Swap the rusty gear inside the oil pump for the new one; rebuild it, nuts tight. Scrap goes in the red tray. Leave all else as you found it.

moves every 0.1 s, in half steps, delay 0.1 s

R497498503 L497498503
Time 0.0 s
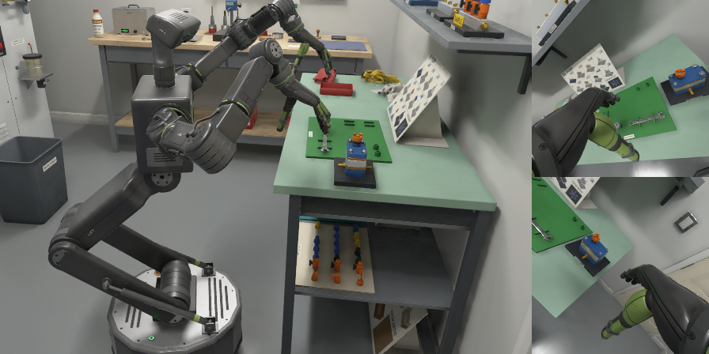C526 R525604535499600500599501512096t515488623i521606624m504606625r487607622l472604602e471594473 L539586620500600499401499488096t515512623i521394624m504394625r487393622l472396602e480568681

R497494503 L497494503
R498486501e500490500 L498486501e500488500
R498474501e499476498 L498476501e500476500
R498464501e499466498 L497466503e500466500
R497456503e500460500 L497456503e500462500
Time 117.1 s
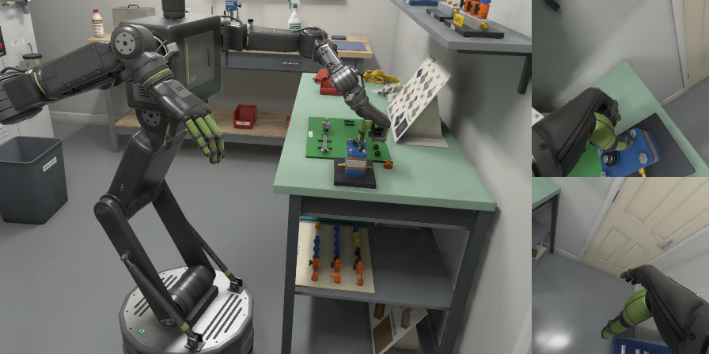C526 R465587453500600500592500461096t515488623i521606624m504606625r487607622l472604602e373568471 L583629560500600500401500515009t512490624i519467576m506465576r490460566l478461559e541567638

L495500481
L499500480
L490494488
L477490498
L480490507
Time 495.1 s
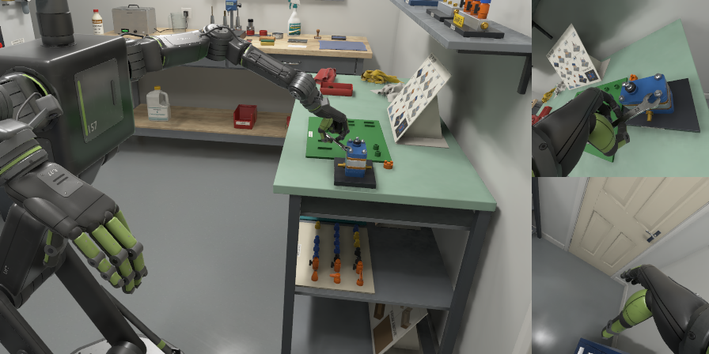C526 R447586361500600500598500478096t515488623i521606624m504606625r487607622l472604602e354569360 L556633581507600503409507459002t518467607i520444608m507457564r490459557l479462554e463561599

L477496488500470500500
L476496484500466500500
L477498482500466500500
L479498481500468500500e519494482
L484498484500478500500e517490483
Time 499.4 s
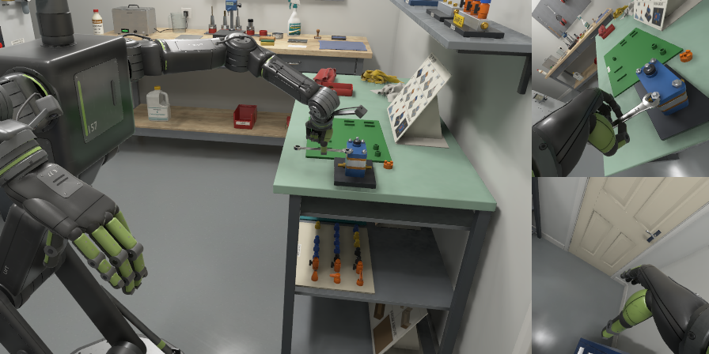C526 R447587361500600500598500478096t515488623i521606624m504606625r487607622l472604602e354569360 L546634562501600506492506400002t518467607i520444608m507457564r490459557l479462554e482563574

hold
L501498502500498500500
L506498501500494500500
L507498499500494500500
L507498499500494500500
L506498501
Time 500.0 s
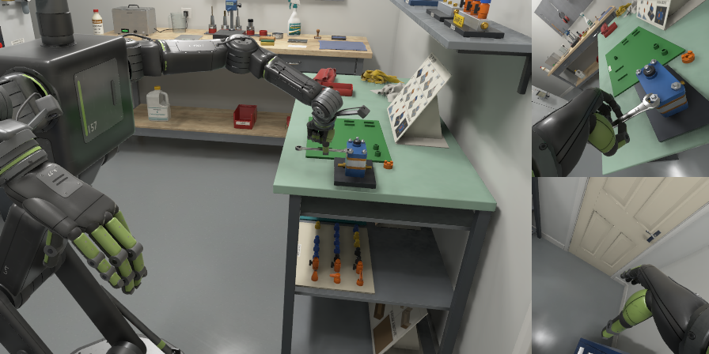C526 R447587361500600500598500478096t515488623i521606624m504606625r487607622l472604602e354569360 L547634562501600506496506400002t518467607i520444608m507457564r490459557l479462554e483564571

L503498503
L501498504
hold
hold
L501498502
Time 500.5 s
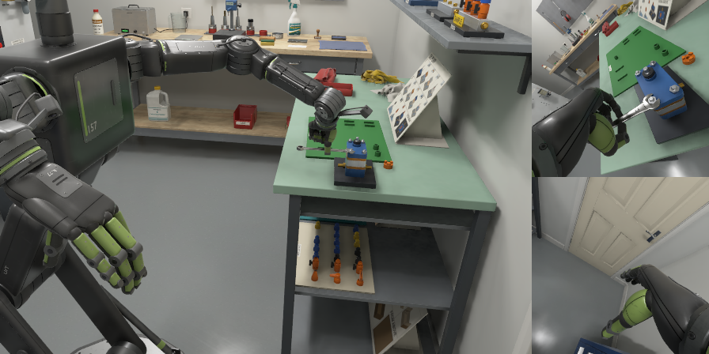C526 R447586361500600500598500478096t515488623i521606624m504606625r487607622l472604602e354569360 L548634562501600506497506400002t518467607i520444608m507457564r490459557l479462554e483564570

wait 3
L501498507500508500500
L502498512500516500500
L501498517499522498500
L503498519499528498500
L504498523500530500500
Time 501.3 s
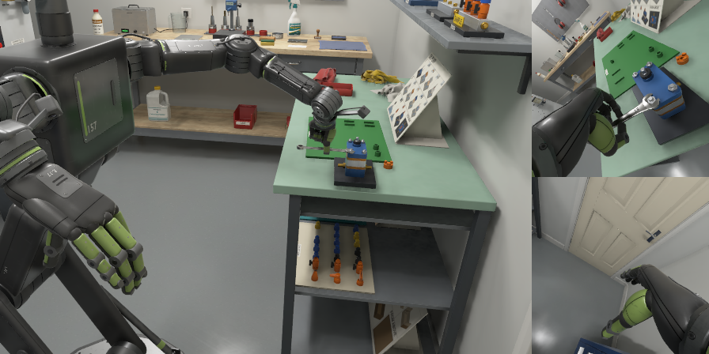C526 R447587361500600500598500478096t515488623i521606624m504606625r487607622l472604602e354569360 L548634564502600506484506401002t518468607i520445608m507457564r490459557l479462554e481563576

L505498525500530500500
L508498525500528500500e483488527
L506498523502526499500
L505496519499520498500
L506498516499514498500
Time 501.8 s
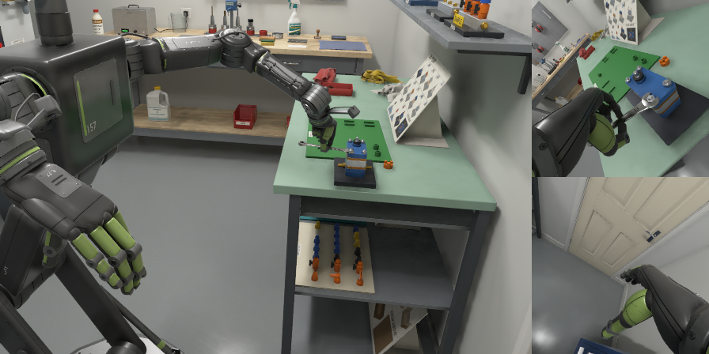C526 R447586360500600500598500478096t515488623i521606624m504606625r487607622l472604602e354569360 L549634567503600506461507408002t518468608i520445608m507457564r490459557l479462554e478561582

L505498512
hold
L502498509500500500500
hold
L502498509
L505498512500506500500
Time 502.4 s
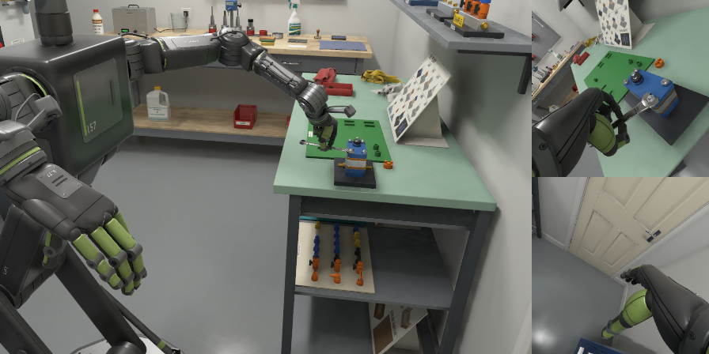C526 R447587360500600500598500478096t515488623i521606624m504606625r487607622l472604602e354569360 L550634569504600505455506411002t518468608i520445608m507457564r490459557l479462554e476561584

L506498516500512500500
L507498518500518500500
L510498518500520500500
L510498518500516500500
L507498515500512500500t500497498l500500501
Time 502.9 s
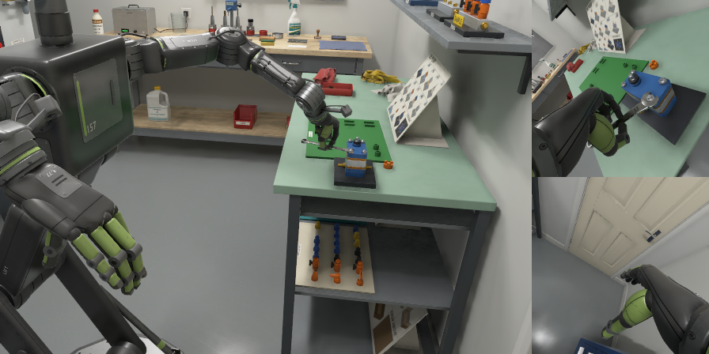C526 R447587360500600500598500478096t515488623i521606624m504606625r487607622l472604602e354569360 L551634570504600505445506417002t518468608i520445608m507457564r490459557l479462554e474561587

hold
hold
hold
Li501505497
L501498507499498498500t500497497
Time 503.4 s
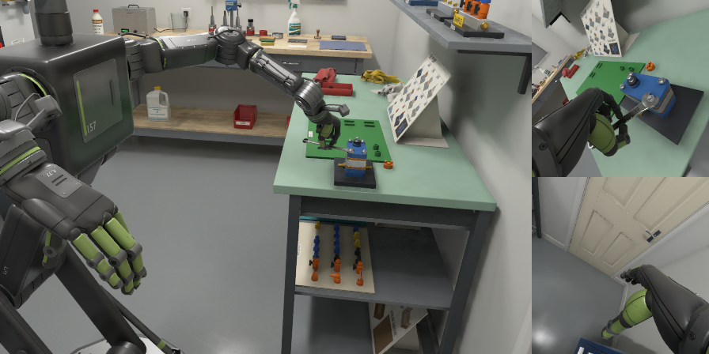C526 R447587360500600500598500478096t515488623i521606624m504606625r487607622l472604602e354569360 L552634571504600505440507420003t519470609i520446607m507457564r490459557l479462555e473561588

L500498503499490498500
L496498498500482500500
L495500494500480500500
L495500494500482500500
L493496495
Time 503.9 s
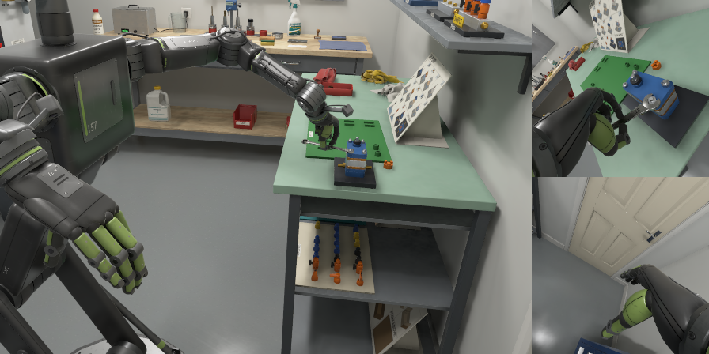C526 R447586361500600500598500478096t515488623i521606624m504606625r487607622l472604602e354569360 L551634571504600505450507414003t518470609i521446607m507457564r490459557l479462555e475561586

L492494499500496500500
L487494503
L481494505
L477492506
L475492508e487492516
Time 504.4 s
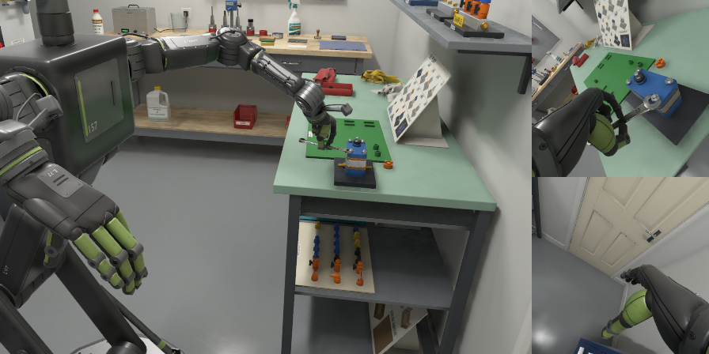C526 R447587361500600500598500478096t515488623i521606624m504606625r487607622l472604602e354569361 L548633570504600506453507412003t519469608i521446608m507457564r490459557l479462555e474561587

L482494507e494490508
hold
L497498500
hold
hold
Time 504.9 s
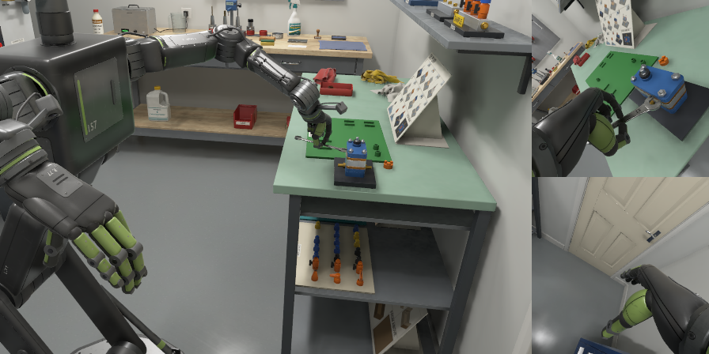C526 R447586361500600500598500478096t515488623i521606624m504606625r487607622l472604602e354569361 L545632571504600506453507412003t519469608i521446608m507457564r490459557l479462555e472560589

hold
hold
L498478501
L494456499
L478448492
L457454486
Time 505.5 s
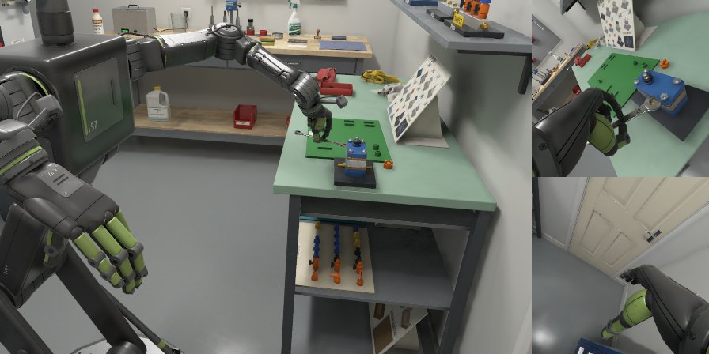C526 R447586361500600500598500478096t515488623i521606624m504606625r487607622l472604602e354569361 L545626571504600506453507412003t519469608i521446608m507457564r490459557l479462555e472558590

L440472478
L430490475
L442498478
L463498487
L482500494e497494503
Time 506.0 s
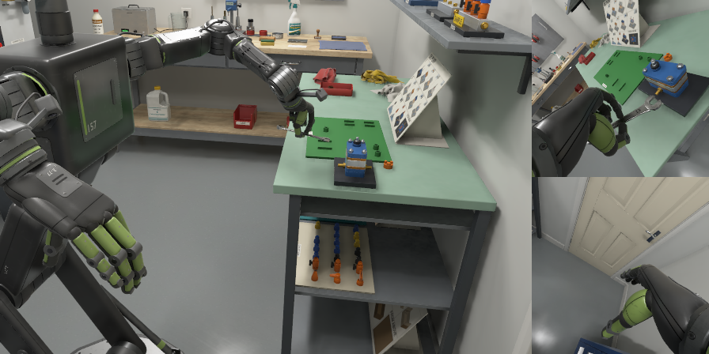C526 R447586361500600500598500478096t515488623i521606624m504606625r487607622l472604602e354569360 L529622565505600506453507412003t519469608i521446608m507457564r490459557l479462555e466557596

hold
L497498500
hold
hold
hold
B500502500
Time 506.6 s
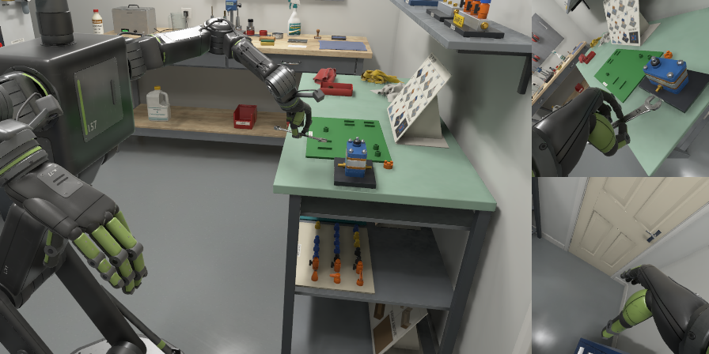C526 R447586361500600500598500478096t515488623i521606624m504606625r487607622l472604602e354569361 L529622565504600506453507412003t519469608i521446608m507457564r490459557l479462555e466556596

B501507500
B502515499
B504524498
B505532498
B505539498
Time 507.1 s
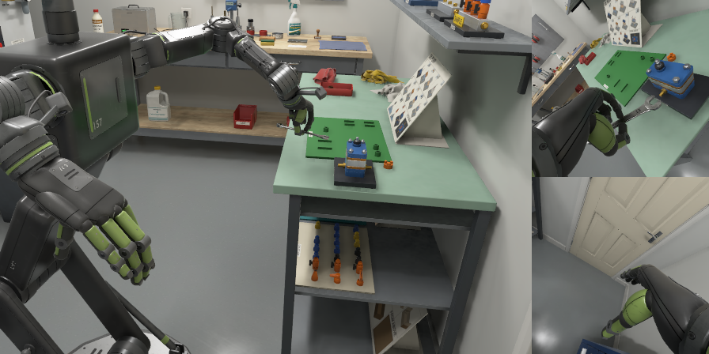C526 R450587369500600500598500478096t515488623i521606624m504606625r487607622l472604602e357569370 L532622573504600506453507412003t519469608i521446608m507457564r490459557l479462555e470556605

B506546497
B508551496
B508556496
B508560496
B509563496
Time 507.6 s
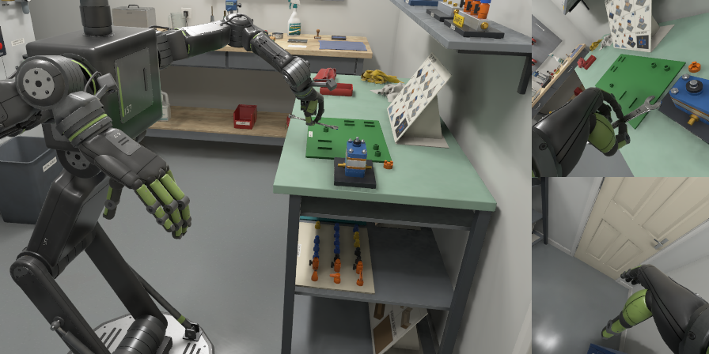C526 R458587392500600500597500477096t515488623i521606624m504606625r487607622l472604602e364569391 L542622595504600506451507413003t519469608i521446608m507457564r490459557l479462555e479556625

B510565496
B510566496
B509566496
B509565496
B509562496
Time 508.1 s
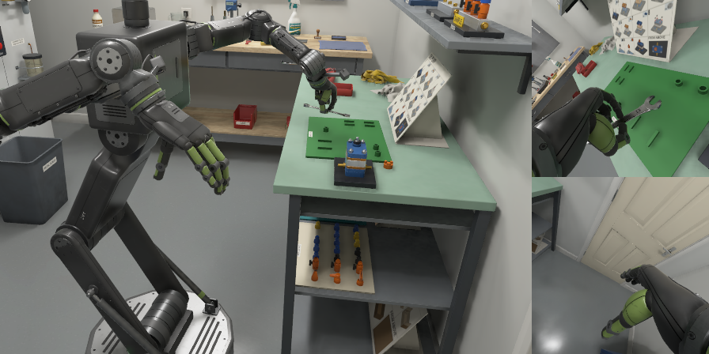C526 R470586428500600500597500475096t515488623i521606624m504606625r487607622l472604602e377569431 L559622629504600505450507414003t519469608i521446608m507457564r490459557l479462555e497556663

B509559496
B508555496
B507550497
B506544497
B505537498
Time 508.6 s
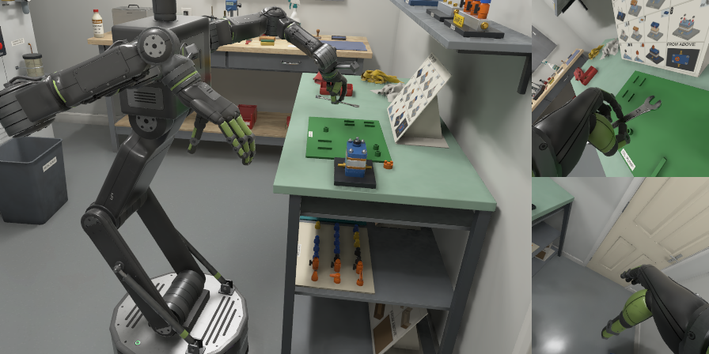C526 R480586455500600499597500474096t515488623i521606624m504606625r487607622l472604602e387569458 L571622655504600505449507414003t519469608i521446608m507457564r490459557l479462555e509556689

B504530498
B503522499
B502514499
B501506499
hold
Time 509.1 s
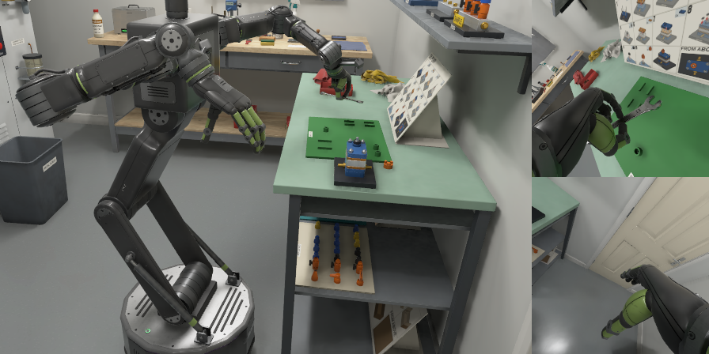C526 R483586464500600499596500473096t515488623i521606624m504606625r487607622l472604602e390569469 L575622664504600505448507415003t519469608i521446608m507457564r490459557l479462555e514556698

hold
hold
hold
hold
hold
